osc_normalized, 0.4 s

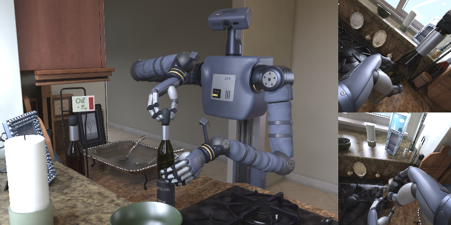R 586 145 325, 20 40 -90, 94 -32 7, 21, tips 16 29 124, 21 65 125, 4 66 125, -12 59 122, -28 61 109. L 589 142 149, 68 -65 -34, -69 -72 0, 49, tips 15 -14 124, 21 -78 125, 4 -79 125, -13 -78 121, -27 -75 109. Camera 1256 886 519, -67 -72 -18, -73 68 0

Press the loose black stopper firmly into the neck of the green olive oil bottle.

[0.000, -0.001, -0.062, 0.000, 0.000, 0.000, 0.86, 0.000, 0.009, -0.006, 0.000, 0.000, 0.000, 0.000, 0.000, 0.000, 0.000, 0.000, 0.000, 0.000, 0.000, 0.000, 0.000, 0.000, 0.000, 0.000, 0.000, 0.000, 0.29, 0.000, 0.000, 0.000, 0.000, 0.000, 0.000, 0.000, 0.000, 0.000, 0.000, 0.000, 0.000, 0.000, 0.000, 0.000]
